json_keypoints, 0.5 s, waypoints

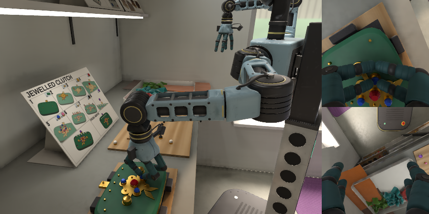R 365 -247 327, 0 0 -100, 0 100 0, 112, tips 19 -66 131, 19 66 131, -19 66 131, -19 -66 131. L 192 611 59, -1 -14 -99, -100 3 0, 0, tips 19 6 108, 19 -7 108, -19 -11 109, -19 10 109. Base. Camera -167 1001 476, 58 -73 -36, -78 -62 0
{"right": {"points": [365.1, -247.2, 447.1, 364.9, -313.0, 327.1, 364.9, -181.3, 327.1], "thumb": [18.6, -65.8, 131.2], "index": [18.6, 65.7, 131.2], "middle": [-18.6, 65.7, 131.2], "ring": [-18.6, -65.7, 131.2]}, "left": {"points": [192.5, 628.5, 177.6, 181.7, 611.8, 58.9, 201.7, 611.1, 58.8], "thumb": [18.6, 5.9, 107.9], "index": [18.6, -6.6, 107.8], "middle": [-18.6, -10.6, 109.5], "ring": [-18.6, 10.1, 109.4]}, "base": [0.0, 0.0, 0.000]}

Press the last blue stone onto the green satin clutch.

{"right": {"points": [364.9, -248.1, 447.0, 364.7, -313.7, 326.9, 364.7, -182.0, 327.2]}, "left": {"points": [192.5, 628.9, 181.8, 181.7, 612.1, 63.0, 201.7, 611.4, 63.0], "thumb": [18.6, 2.9, 106.9], "index": [18.6, -2.6, 105.8], "middle": [-18.6, -3.9, 105.3], "ring": [-18.6, 4.0, 106.5]}, "base": [0.2, -0.2, 0.000]}
